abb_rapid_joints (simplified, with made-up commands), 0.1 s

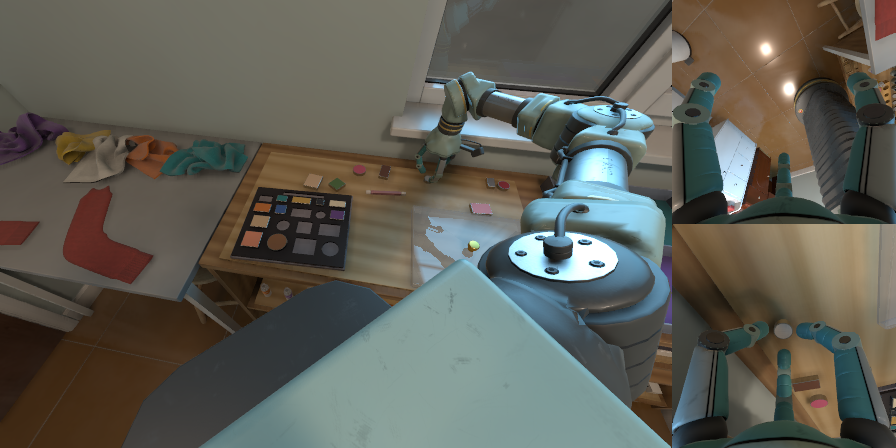R joints 56 77 -67 75 -122 93 67, 413 -607 48, 0 0 -100, 13 99 0, 36, tips 0 -28 146, 21 13 147, -21 12 147. L joints 131 70 -111 86 -131 138 -83, 425 510 343, -1 0 -100, 70 -71 0, 142, tips 0 82 147, 71 -41 147, -71 -41 147. Torso joints 355. Base. Head -34 54. Camera 85 -41 599, 48 -32 -81, -56 -83 0
T_ROB_R: MoveAbsJ [55.5,76.5,-66.5,75.1,-122.4,93.1,66.8], v10, fine, tool0;
T_ROB_R: g_MoveTo 35.5;
T_ROB_R: Set_thumb [0.0,-28.4,146.5];
T_ROB_R: Set_index [21.1,12.7,146.9];
T_ROB_R: Set_middle [-20.8,12.3,146.8];
T_ROB_L: MoveAbsJ [130.6,70.1,-111.3,85.8,-130.6,138.5,-83.1], v10, fine, tool0;
T_ROB_L: g_MoveTo 142.1;
T_ROB_L: Set_thumb [0.0,82.0,146.6];
T_ROB_L: Set_index [71.1,-41.0,146.5];
T_ROB_L: Set_middle [-71.1,-41.0,146.5];
Set_torso [354.9];
Set_base [0.0,0.0,0.0];
Set_head [-33.8,54.2];

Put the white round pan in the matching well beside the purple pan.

T_ROB_R: MoveAbsJ [55.6,76.6,-66.5,75.5,-122.5,93.2,67.1], v20, fine, tool0;
T_ROB_R: g_MoveTo 35.3;
T_ROB_R: Set_index [20.9,12.4,146.8];
T_ROB_R: Set_middle [-21.0,12.2,146.7];
Set_base [-0.1,-0.1,0.0];
